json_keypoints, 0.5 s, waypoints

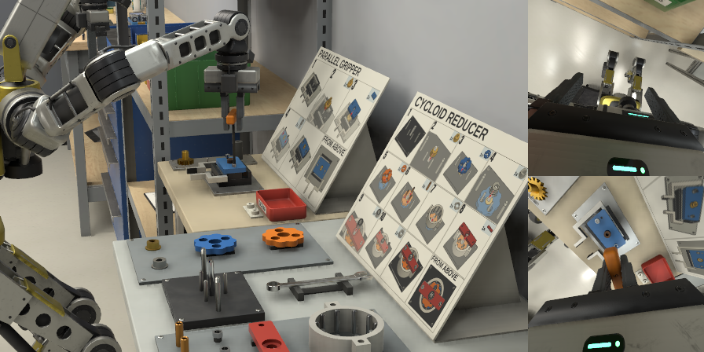R 434 -376 141, 0 0 -100, 86 -51 0, 17. L 255 114 224, 0 0 -100, 0 -100 0, 110. Base. Camera -194 -2085 584, 36 89 -29, 92 -38 -1
{"right": {"points": [434.4, -375.5, 260.7, 418.1, -366.4, 140.7, 450.2, -385.3, 140.7]}, "left": {"points": [254.8, 113.8, 343.7, 254.8, 48.8, 223.8, 254.8, 178.8, 223.7]}, "base": [0.0, 0.0, 0.000]}

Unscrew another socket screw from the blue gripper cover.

{"right": {"points": [433.7, -375.5, 256.6, 424.9, -370.6, 136.6, 442.4, -381.0, 136.6]}, "left": {"points": [254.9, 113.7, 343.7, 254.9, 48.7, 223.7, 254.9, 178.7, 223.7]}, "base": [-0.2, 0.1, 0.000]}
